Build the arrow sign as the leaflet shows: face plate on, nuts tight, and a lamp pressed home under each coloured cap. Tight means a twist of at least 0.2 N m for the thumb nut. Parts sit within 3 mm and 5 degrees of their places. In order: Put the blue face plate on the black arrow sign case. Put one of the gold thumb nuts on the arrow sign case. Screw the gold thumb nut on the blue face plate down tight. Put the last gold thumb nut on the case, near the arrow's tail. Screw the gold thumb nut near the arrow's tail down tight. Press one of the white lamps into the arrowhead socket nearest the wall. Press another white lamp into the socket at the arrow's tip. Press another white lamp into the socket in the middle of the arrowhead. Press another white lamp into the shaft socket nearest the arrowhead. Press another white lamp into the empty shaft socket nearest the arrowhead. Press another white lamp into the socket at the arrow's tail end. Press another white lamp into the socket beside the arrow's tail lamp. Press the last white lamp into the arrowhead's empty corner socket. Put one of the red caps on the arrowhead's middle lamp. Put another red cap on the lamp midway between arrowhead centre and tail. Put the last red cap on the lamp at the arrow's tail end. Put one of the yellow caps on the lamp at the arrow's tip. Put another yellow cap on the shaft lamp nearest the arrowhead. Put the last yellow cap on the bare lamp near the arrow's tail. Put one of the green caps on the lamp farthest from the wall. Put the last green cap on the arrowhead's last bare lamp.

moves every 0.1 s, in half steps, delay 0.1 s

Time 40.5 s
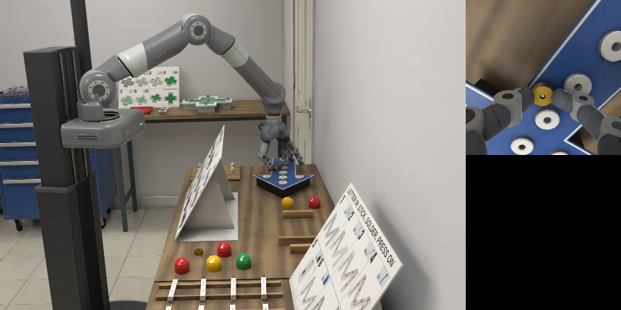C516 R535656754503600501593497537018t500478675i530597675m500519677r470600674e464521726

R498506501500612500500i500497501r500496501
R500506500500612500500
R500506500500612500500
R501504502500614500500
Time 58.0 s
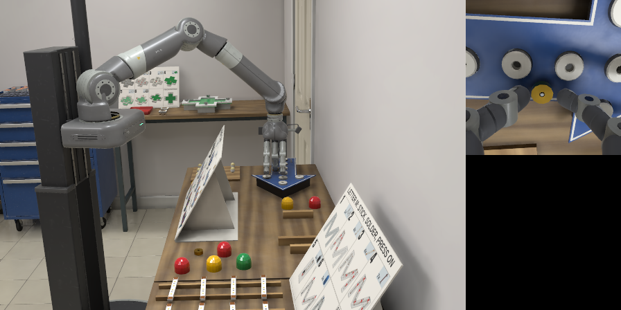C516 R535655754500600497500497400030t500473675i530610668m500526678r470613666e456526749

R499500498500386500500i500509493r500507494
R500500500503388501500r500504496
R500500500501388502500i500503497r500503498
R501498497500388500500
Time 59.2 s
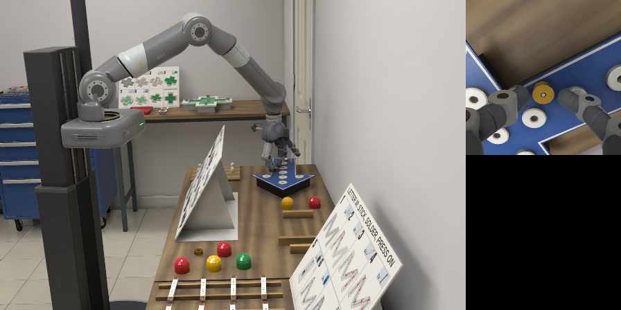C516 R535655754502600503552497585031t500472676i530622660m500526678r470624657e466521720

R500502500500398500500
R500502500500410500500
R500502500500430500500
R502500499500456500500
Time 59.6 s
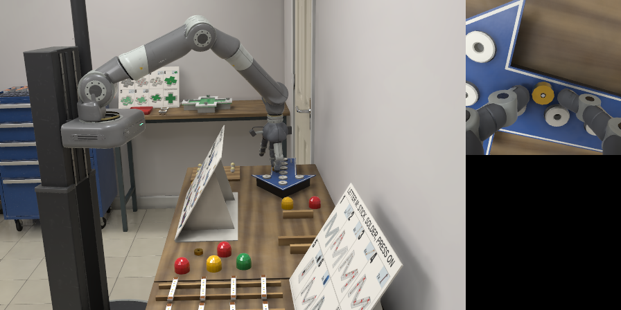C516 R535655754499600503478497598031t500472675i530622660m500526678r470624657e469525713

R504500498500482500500t500497501
R504502498
Rt500496501
Rt500497501i500503497
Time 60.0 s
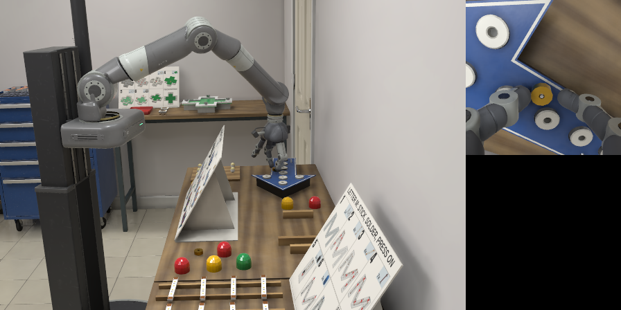C516 R535655754499600503458497591029t500474675i530622660m500526678r470624657e469525711

R504504498t500503501m500492500
R504508498m500490500
Rt500503501m500496500
Rt500497501m500496500
R502506499500506500500t500503499i500502498m500493497r500499501
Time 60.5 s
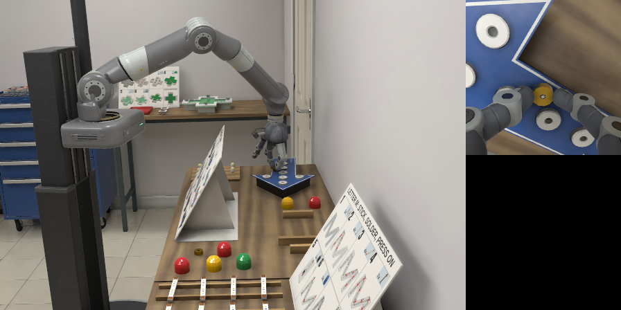C516 R535656754499600503459497591020t500478675i530621660m500520678r470624657e469526711

R502506499500512500500t500508497i500499501m500485494r500495504
R504504498500530500500t500512496i500495504m500480492r500491507
R502504499500556500500t500511496i500493506r500492507
R502504499500580500500i500492506r500492506
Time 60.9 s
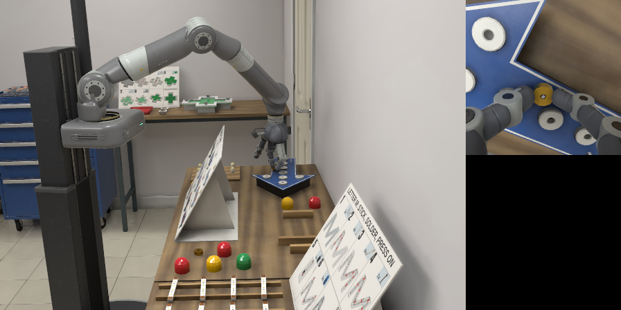C516 R535656754499600503465497594018t500478675i530619662m500519677r470621660e469526712

R502504499500596500500i500493505r500492506
R502504499500606500500i500495503r500492505
R502504499500608500500r500492505
R502504499500610500500i500501499r500493504
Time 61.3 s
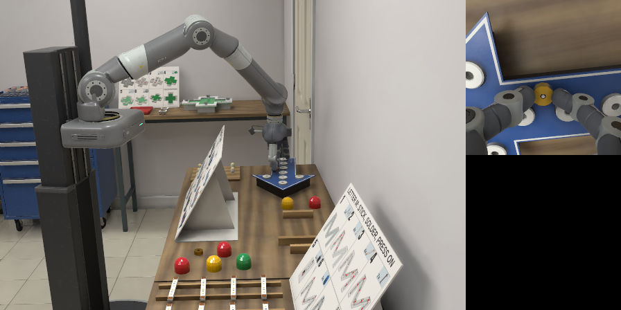C516 R535656754501600503536497593017t500479675i530607671m500519677r470610669e467523718

R502504499500610500500r500493504
R502504499500612500500e484498553
R502504499500614500500t500511496r500495502
R502504499497614499500
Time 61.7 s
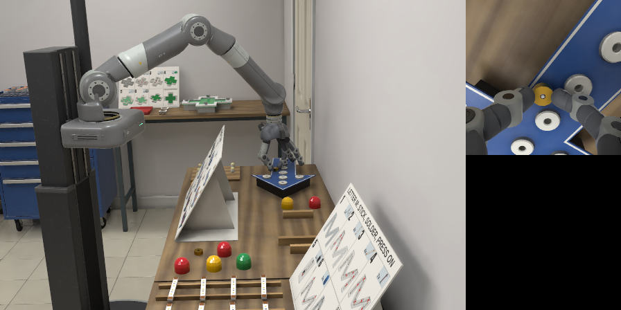C516 R535656754502600502593497537017t500478675i530603673m500519677r470602673e464522727

R501504497497614499500r500496501
R501504497500614500500r500496502
R501504497500614500500
R501502497499612498500
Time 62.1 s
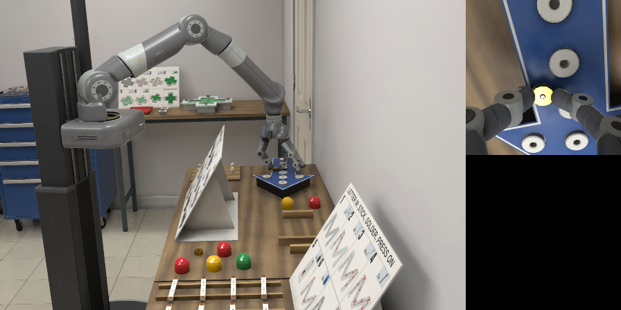C516 R535656754502600499589498454017t500478675i530603673m500519677r470596675e461523738

R501500497499612498500
R501498497500614500500
R502496499498614501500
R500494500497602499500m500483493
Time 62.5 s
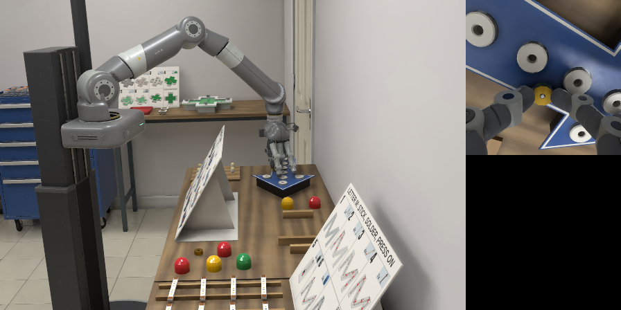C516 R535656754501600498535498406017t500478675i530603673m500518677r470595676e458526747

R500496500499580498500t500507498i500506496m500491497r500502499
R499502503500552500500t500502500i500508494r500506497
R500504504500524500500i500509494m500494498r500508496
Rt500501500i500509494m500493497
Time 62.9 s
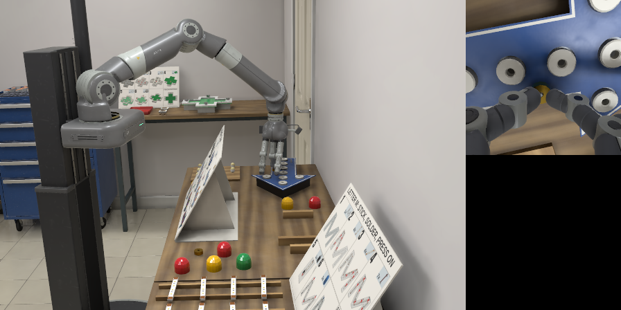C516 R535654753499600497465497407005t500485672i530604673m500513676r470596676e455529752

R501504502m500492497
Rt500502500i500505497m500491496r500500499
R501508502500508500500t500503500m500489496r500501499
R501516502500526500500t500503499i500503498m500488495r500502499
